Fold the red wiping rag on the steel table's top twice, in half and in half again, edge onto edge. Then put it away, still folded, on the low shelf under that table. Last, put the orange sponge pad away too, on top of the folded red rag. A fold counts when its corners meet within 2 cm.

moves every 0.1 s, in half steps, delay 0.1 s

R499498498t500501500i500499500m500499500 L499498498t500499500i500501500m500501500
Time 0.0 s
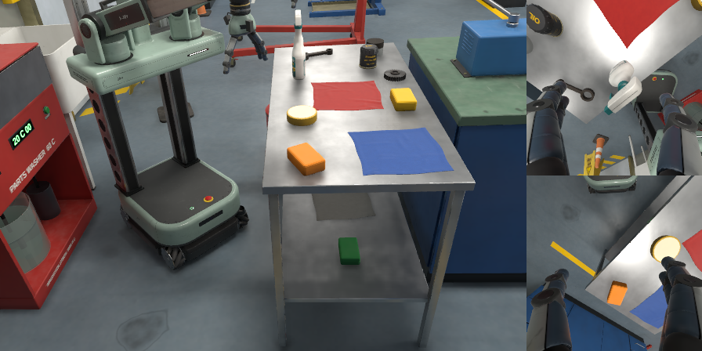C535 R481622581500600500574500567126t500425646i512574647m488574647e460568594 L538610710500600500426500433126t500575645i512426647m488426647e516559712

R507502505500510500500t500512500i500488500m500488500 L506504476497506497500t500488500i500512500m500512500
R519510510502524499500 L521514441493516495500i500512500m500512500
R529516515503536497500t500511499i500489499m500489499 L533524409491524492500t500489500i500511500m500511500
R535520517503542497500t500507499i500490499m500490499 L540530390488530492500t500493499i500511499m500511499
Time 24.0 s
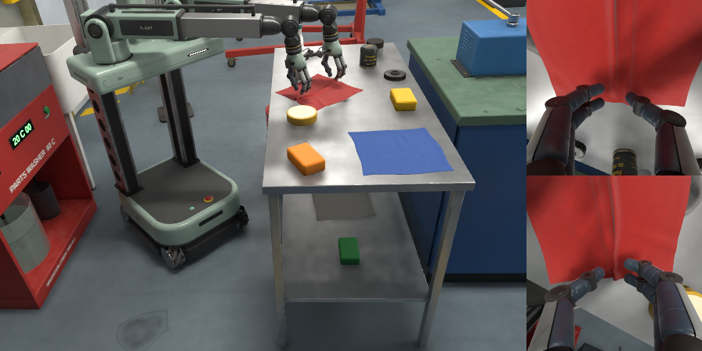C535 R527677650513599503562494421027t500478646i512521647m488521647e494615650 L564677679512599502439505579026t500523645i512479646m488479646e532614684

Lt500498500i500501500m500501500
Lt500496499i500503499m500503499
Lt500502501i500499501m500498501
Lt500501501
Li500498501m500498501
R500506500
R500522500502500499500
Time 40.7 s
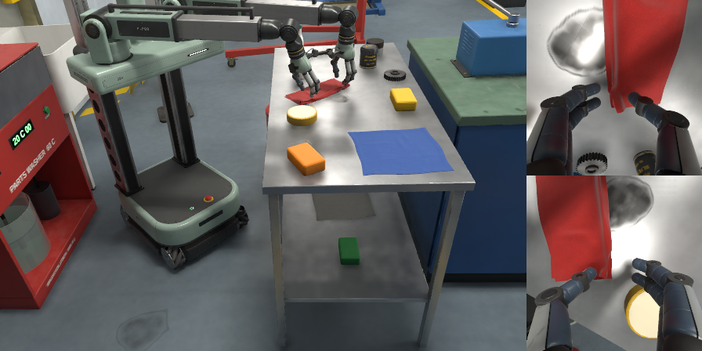C535 R533667633526596510560492420079t500451646i512548647m488548647e493609632 L567671665495599510450489586038t500528645i512473647m488473646e548610668

R490438438473472499500i500521500m500521500 L472472498496542501500
R485458436470466502500i500514499m500514499 L472480500496546501500
R483470430469464503500t500494499 L473484502497548503500
R482480429468464506500 L471488503497548503500
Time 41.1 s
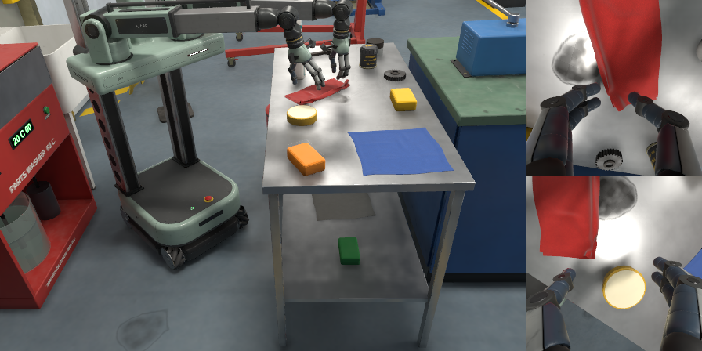C535 R531660622524597499573481435115t500433646i512565646m488565647e492602629 L563668665497600509474491596038t500528645i512473647m488473646e542607669

R481486427468464509500t500498500i500501500m500501500 L471490503496548501500
R479488429468464509500t500499500 L470490502496548501500
R479490429468464509500t500501500 L470490502496548501500
R478490427468462509500t500501500 L470490502496548501500
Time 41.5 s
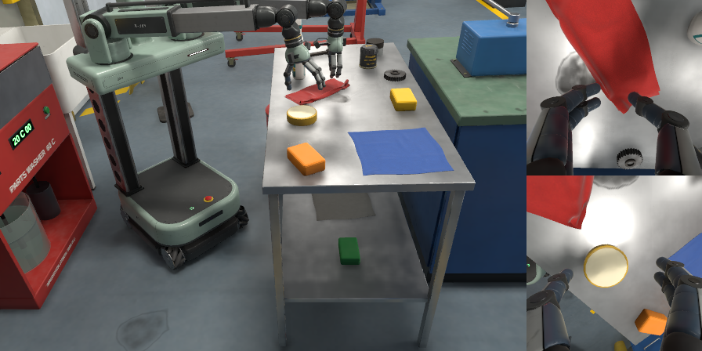C535 R528659610521597487586475455116t500433645i512566646m488566647e491600625 L559667665498600507500493600038t500528645i512473647m488473646e537606670

R478490427468462506500 L471490503496546501500
R478490427468462506500 L471490503496546501500
R478490427467462504500 L471490503496546501500
R476490426467462504500 L471490503497548500500
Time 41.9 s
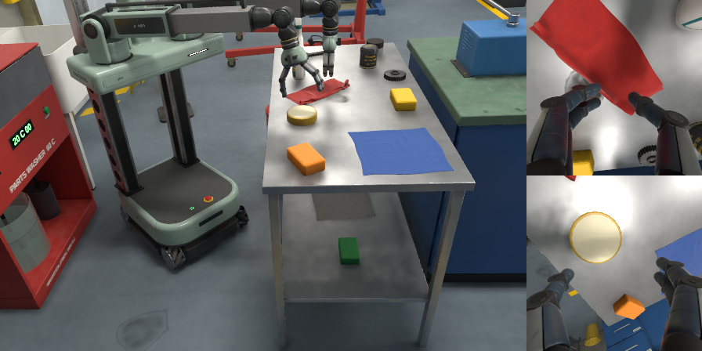C535 R525657600522595476593472476116t500433645i512566646m488566647e487600621 L555666666499600505523495597038t500528645i512473647m488473646e532605672

R476490426467462504500 L471490503497548500500
R478490427467462504500 L471490503497548503500
R478490427467462504500 L471490503497548503500
R476490426467464504500 L471490503496548501500
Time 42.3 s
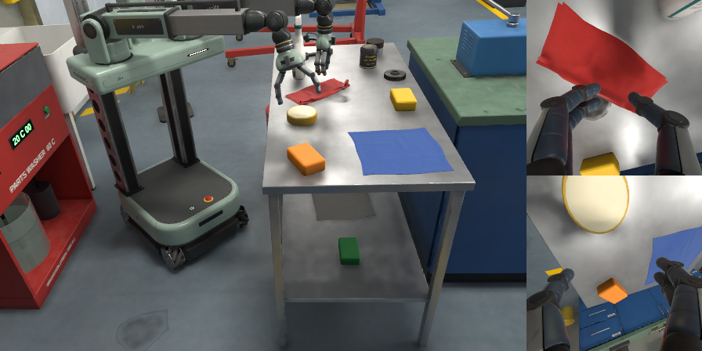C535 R521656586527589463596473504116t500433645i512566646m488566647e482602617 L550664667500600503551497586038t500528645i512473647m488473646e527604674

R476492426467464504500 L470490505496548501500
R475492427468462506500 L469490503496546501500
R476492426468462506500 L471492503496546501500
R476490426469462503500 L471492503496548501500
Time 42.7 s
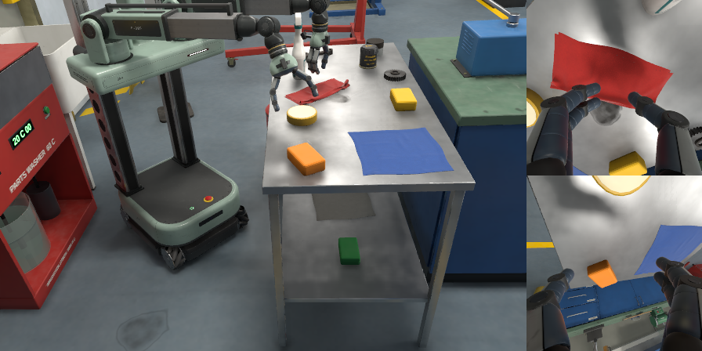C535 R518655576532584456594478526116t500433645i512566646m488566647e475604612 L546663667500600501569500572038t500528645i512473647m488473646e523603676

R476490426469462503500 L473492502496546501500
R475490427469462503500 L480492501498532501500
R476492426467462504500 L487494500500518500500
R476494426467462504500
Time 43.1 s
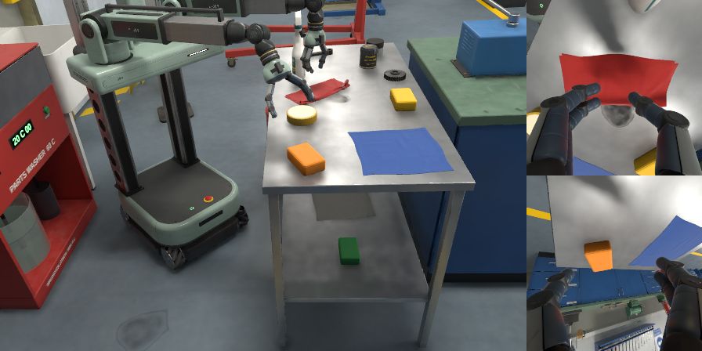C535 R514653562542575449585487551116t500433645i512566647m488566647e467607605 L542662667499600500582501557038t500528645i512473647m488473646e520602677

R478502424467464504500
R482518426471468503500
R489536428476474502500 L500498500
R499556443486482502500
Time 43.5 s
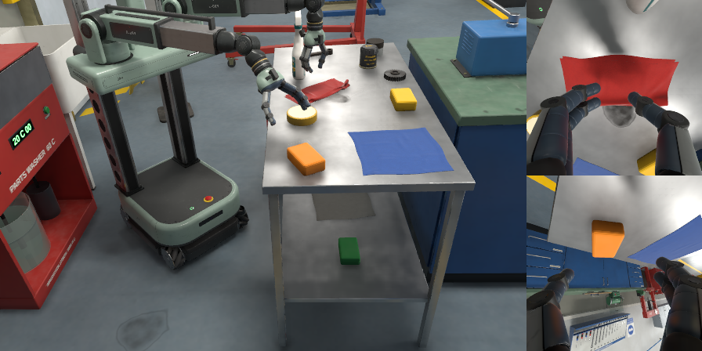C535 R512657550550568446575498566116t500433645i512566647m488566647e461612597 L542662667500600500583501556038t500528645i512473647m488473646e519602677

R506570461
R506556479497496500500
hold
R500512497
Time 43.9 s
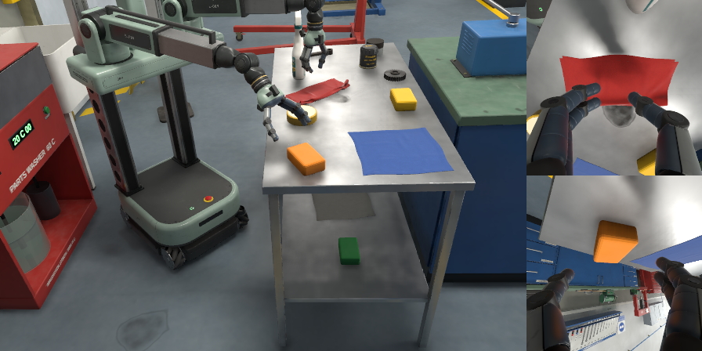C535 R513665547551567446573500568116t500433645i512566647m488566647e461621593 L542662667500600500583501556038t500528645i512473647m488473646e519602677

hold
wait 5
R501498502
hold
hold
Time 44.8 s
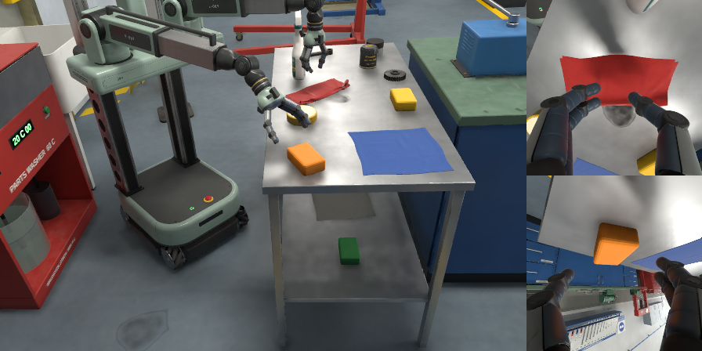C535 R513665547551567446573500568116t500433645i512566647m488566647e461621593 L542662667500600500583501556038t500528645i512473647m488473646e519602677

hold
L529508497498490501500t500506500i500494500m500494500
L557518493497480503500t500508500i500492500m500491500
L583526490495470504500
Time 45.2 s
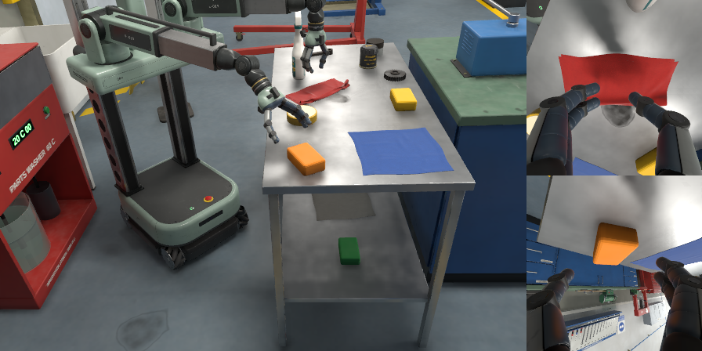C535 R513665547551567446573500568116t500433645i512566647m488566647e461621593 L546664667499600499580501559046t500533645i512469647m488469646e523603676

L592530491495466504500t500504500
L594530491495466504500i500498500
L593528489495468504500
L586526490495470504500
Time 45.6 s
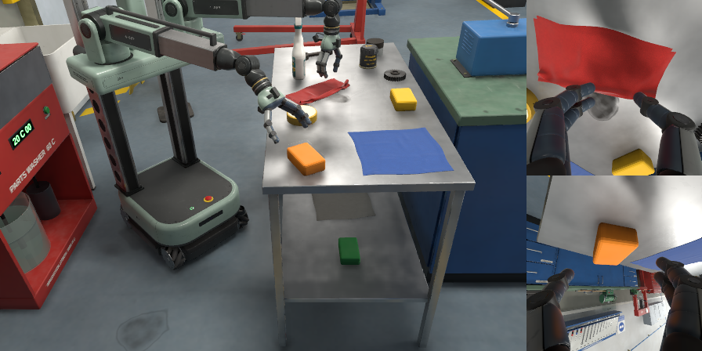C535 R513665547551567446573500568116t500433645i512566647m488566647e461621593 L563669665496600496566506575054t500536645i512465647m488464646e539607676

L573522493497474503500
L549514496498482501500
L526506496
hold
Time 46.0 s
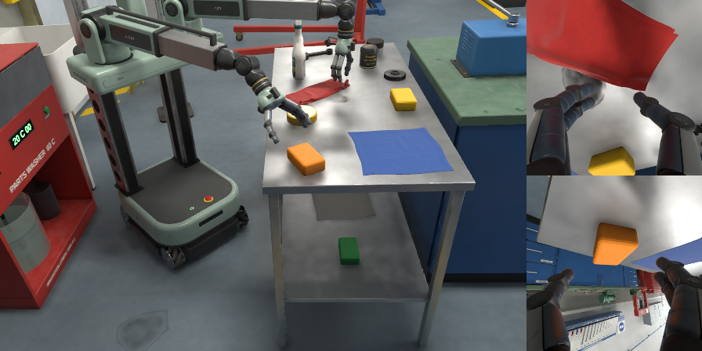C535 R513665547551567446573500568116t500433645i512566647m488566647e461621593 L570672664496600495559507580054t500536645i512465647m488464646e549610675

hold
L500498500
hold
L500502500
L506516500
L510534499
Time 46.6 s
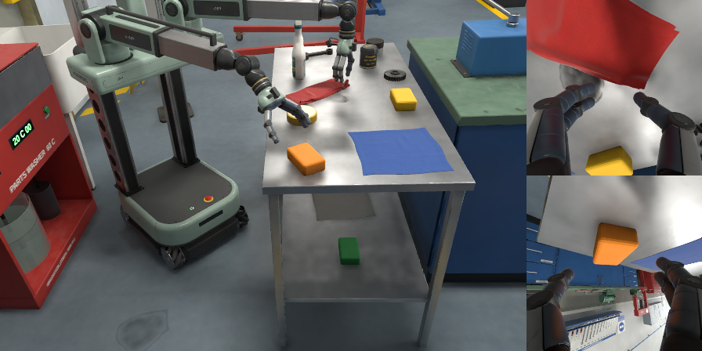C535 R513665547551567446573500568116t500433645i512566647m488566647e461621593 L571673664496600494559507581054t500536645i512465647m488464646e550611675

L510544499
L506546500
L501538502
L500530500
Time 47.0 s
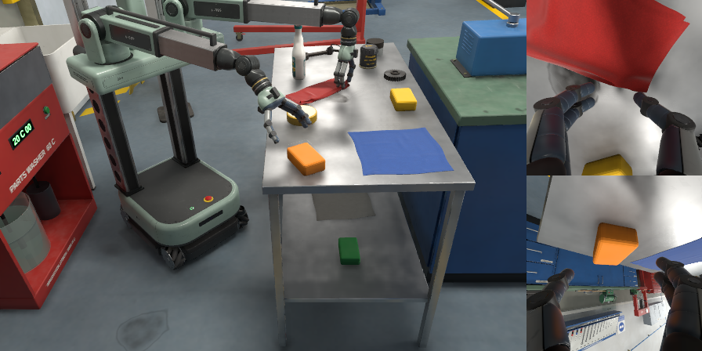C535 R513665547551567446573500568116t500433645i512566647m488566647e461621593 L572681664496600494559507581054t500536645i512465647m488464646e551617675

L500522497
L502516496
L504510492
L505504490
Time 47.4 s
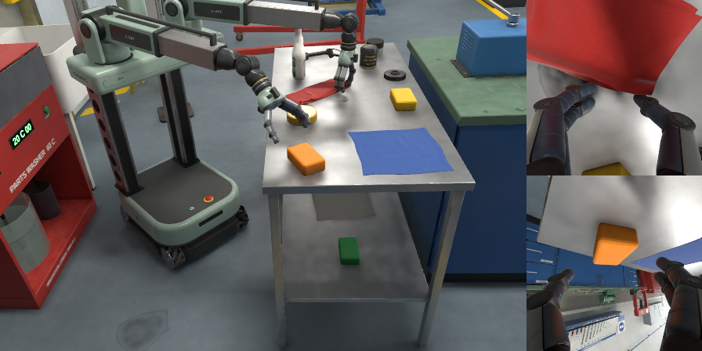C535 R513665547551567446573500568116t500433645i512566647m488566647e461621593 L573684664496600494559507581054t500536645i512465647m488464646e551620675

L504500489
L502498490499500498500
L502494493
L500484497
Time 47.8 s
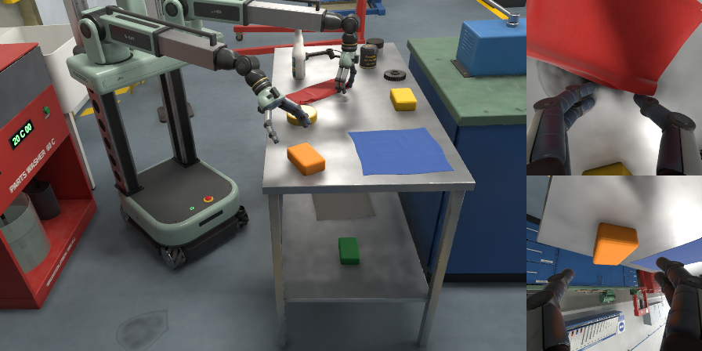C535 R513665547551567446573500568116t500433645i512566647m488566647e461621593 L573684662496600494559507581054t500536645i512465647m488464646e552620674

L500466500
L495446504t500495500i500505500m500505500
L485430510500508500500
L470422517502516499500t500495500i500505500
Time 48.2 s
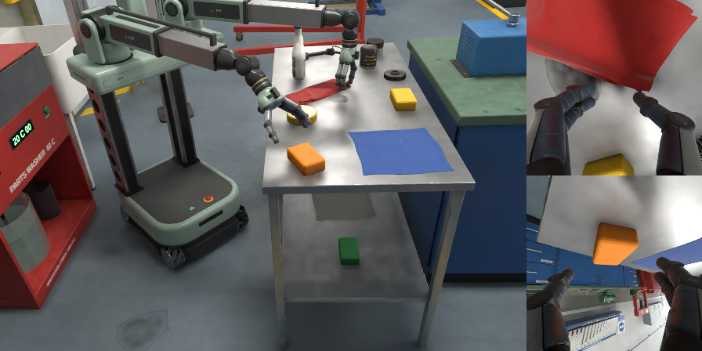C535 R513665547551567446573500568116t500433645i512566647m488566647e461621593 L572675663496600494560507579047t500533645i512469647m488468646e551614674

L446430517503524497500t500495500i500505500m500505500
L422442516505530496500t500499500i500501500m500501500
L405456512505532496500t500495499i500504499m500504499
L395464513505532496500t500498500i500502500m500501500
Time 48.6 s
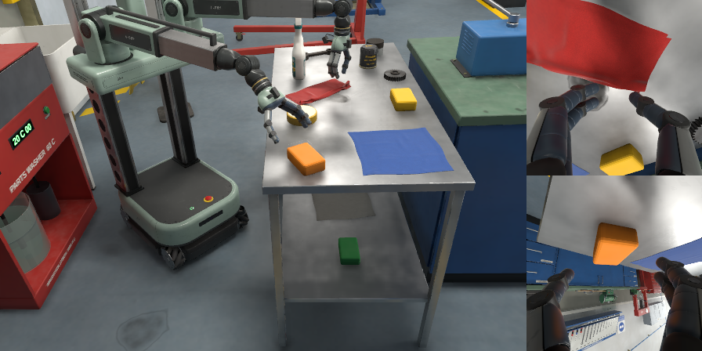C535 R513665547551567446573500568116t500433645i512566647m488566647e461621593 L563667665498600496571504571041t500530645i512471647m488471646e540606676

L391470511505532496500t500495499i500504499m500504499
L397474508505530496500t500499500i500501500m500500501
L426482505504522499500t500501500m500501500
L459488504t500502501i500499501m500500501
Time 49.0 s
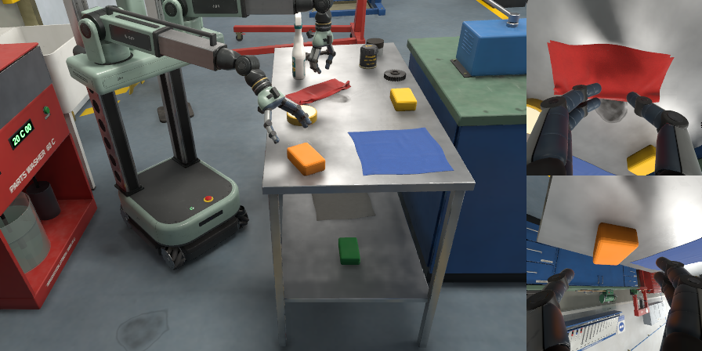C535 R513665547551567446573500568116t500433645i512566647m488566647e461621593 L546663667500600499582501557037t500527645i512474646m488472646e524603677

L483494501
hold
L497498500
hold
L500502500t500498500i500502500m500501500
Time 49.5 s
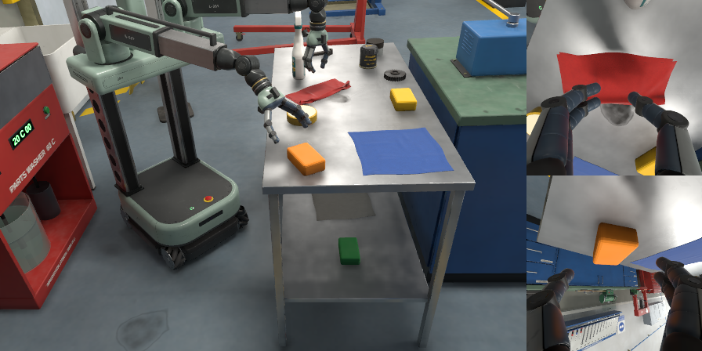C535 R513665547551567446573500568116t500433645i512566647m488566647e461621593 L545662667499600499583501556038t500528646i512473647m488473647e522602677

L503528495500502500500t500495499i500504499m500504499
L507556489t500499500i500501500m500502500
L508578485498504501500m500501500
L510584484i500499500
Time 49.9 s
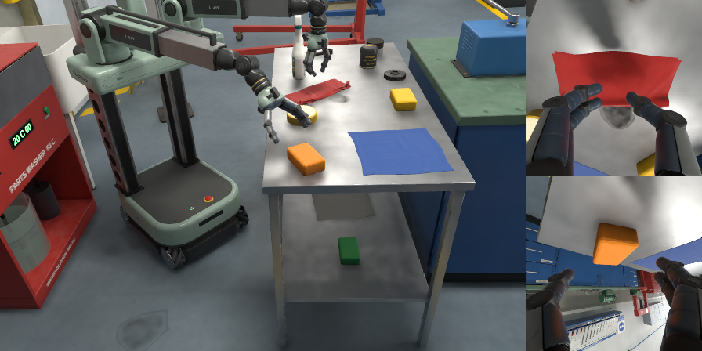C535 R513665547551567446573500568116t500433645i512566647m488566647e461621593 L546670666499600499583501556034t500526645i512475647m488475647e523608675

L507578486
L504568492500502500500
L500552494
L499540498
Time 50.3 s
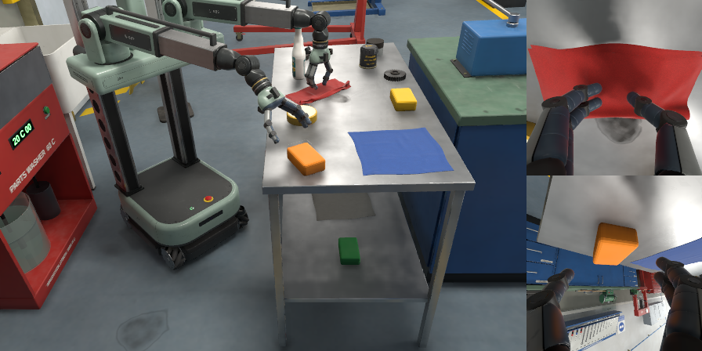C535 R513665547551567446573500568116t500433645i512566647m488566647e461621593 L547681664498600499584502555035t500527646i512475647m488475647e525618674

L499524498
hold
hold
hold
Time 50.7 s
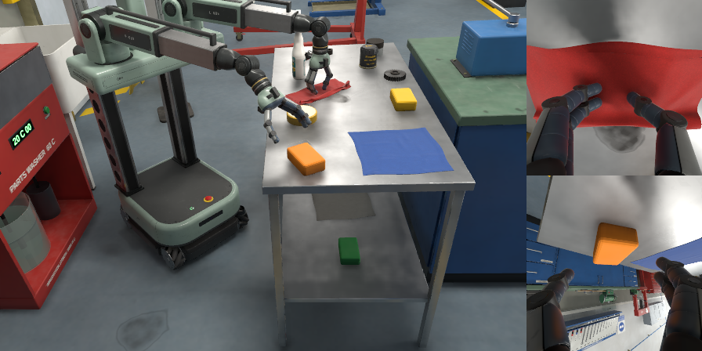C535 R513665547551567446573500568116t500433645i512566646m488566647e461621593 L547684664499600499584502554035t500526645i512475647m488475647e524620674

L500504500t500495500i500505500m500505500
L500506500
Li500505500m500505500
L497508500498500501500t500496500i500505500m500505500
Lt500496500i500505500m500505500
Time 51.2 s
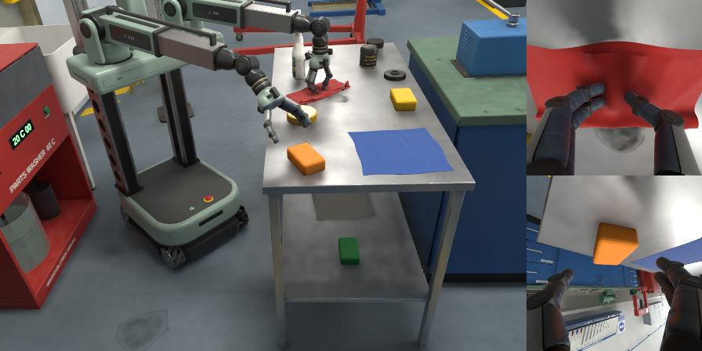C535 R513665547551567446573500568116t500433645i512566647m488566647e461621593 L547684664499600499584501554025t500522645i512479647m488480647e524621674

Lt500496500i500505500m500505500
L500508500t500496500i500505500m500505500
Lt500497501i500504500m500505500
L500510500t500497501i500504500m500504500
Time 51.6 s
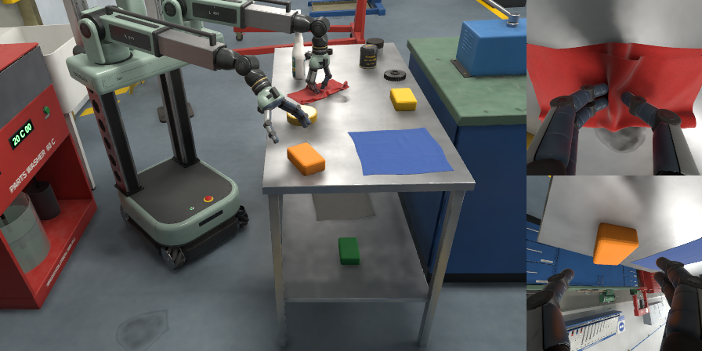C535 R513665547551567446573500568116t500433645i512566647m488566647e461622593 L547684664499600499584502554014t500517645i512485646m488485646e525621674

L500510500500500503500t500497501i500504501m500504501
Lt500497501i500504501m500504501
Lt500497501i500504501m500504501
Lt500497501i500505500m500505500
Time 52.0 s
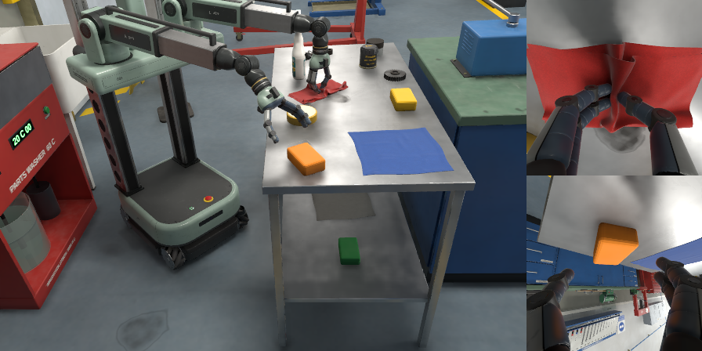C535 R513665547551567446573500568116t500433645i512566647m488566647e461621593 L547684664498600499584502554004t500512645i512490646m488491647e525621674

Lt500497501i500505500m500505500
Lt500501500i500505500m500505500
L498510501i500505500m500501500
L498502501i500506500
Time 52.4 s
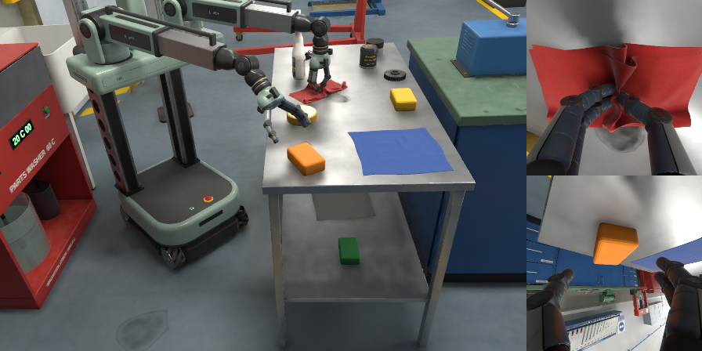C535 R513665547551567446573500568116t500433645i512566647m488566647e461622593 L547684664498600498584503554000t500512645i512495647m488494647e525621674

L500494500t500499500i500501499m500502499
R500498500 L501482502t500495498i500503498m500505498
L500470500t500491497i500505497m500508497
L498458501t500490496i500507497m500508497
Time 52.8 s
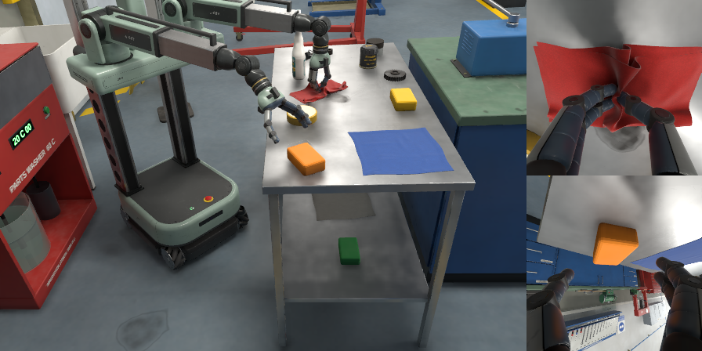C535 R513665547551567446573500568116t500433645i512566646m488566647e461621593 L547682664497600498584503554000t500511645i512496646m488496646e525619674

L498454501i500507497m500507497
L500466500
hold
hold
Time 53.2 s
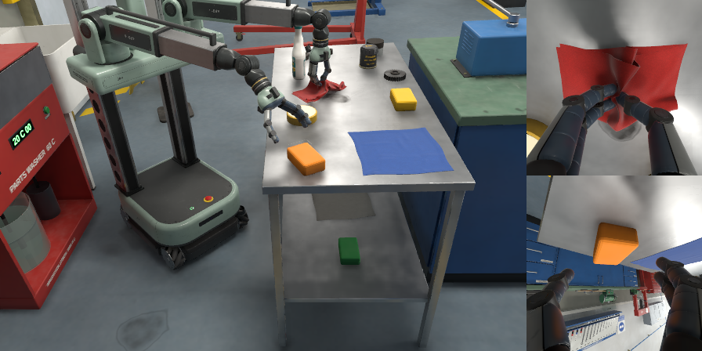C535 R513665547551567446573500568116t500433645i512566647m488566647e461621593 L547677664497600498584503554000t500510645i512496646m488496646e525614674

hold
L499496498
hold
L501490502
L509460508502500496500
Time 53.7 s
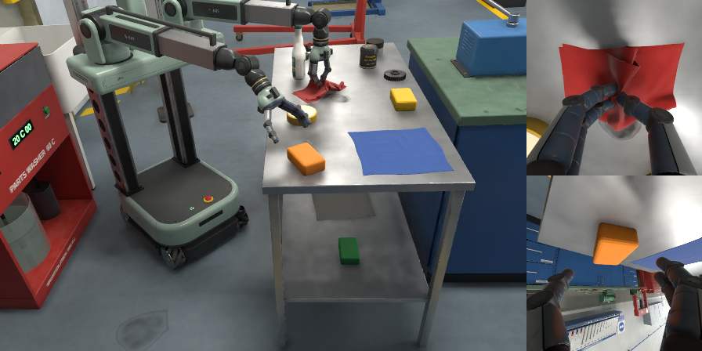C535 R513665547551567446573500568116t500433645i512566647m488566647e461621593 L547676664497600499584503554000t500510645i512496646m488496646e525614674

L523422518505500490500
L538396526507500486500
L548388532508500488500
L556396539508500488500
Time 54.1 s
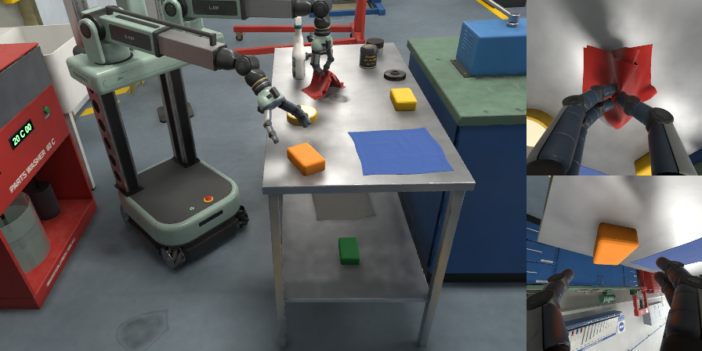C535 R513665547551567446573500568116t500433645i512566647m488566647e461621593 L553661668504600502584496554000t500510645i512496646m488496646e527603676

L560408541508500488500
L546436532
hold
hold
